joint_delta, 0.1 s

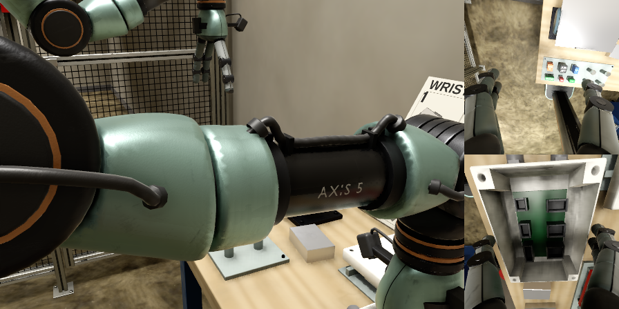R joints 12 8 72 8 -84 0, 477 -303 33, 0 0 -100, 100 -4 0, 126, tips 0 -83 141, 12 83 141, -12 83 141. L joints 28 9 87 9 -115 90, 546 297 242, 0 0 -100, 0 -100 0, 126, tips 0 75 145, 12 -74 147, -12 -74 147. Torso joints 932. Base. Camera 193 -484 384, 42 84 -34, 89 -46 -1

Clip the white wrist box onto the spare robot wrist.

R499499503500498501500t500513504i500488505m500488505
